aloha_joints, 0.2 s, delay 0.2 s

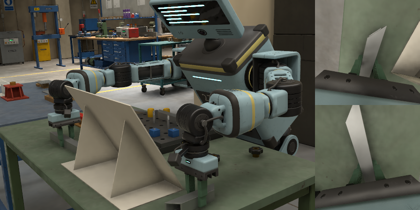R joints 123 13 -92 34 91 -88 -71, 709 -216 14, 0 0 -100, 100 4 0, 30. L joints 123 49 -91 58 90 -89 12, 630 465 15, 0 0 -100, 5 -100 0, 30. Torso joints 302. Base. Camera 1195 1158 465, -54 -81 -22, -83 56 -5
[2.144, 0.856, -1.582, 1.013, 1.574, -1.547, 0.204, 0.27, 2.148, 0.229, -1.603, 0.597, 1.593, -1.544, -1.248, 0.27, 0.302, 0.000, 0.000, 0.000]

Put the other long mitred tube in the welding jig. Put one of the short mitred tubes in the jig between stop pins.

[2.214, 0.866, -1.555, 1.034, 1.572, -1.642, 0.215, 0.00, 2.247, 0.251, -1.613, 0.649, 1.639, -1.630, -1.217, 0.00, 0.304, 0.000, 0.000, 0.000]
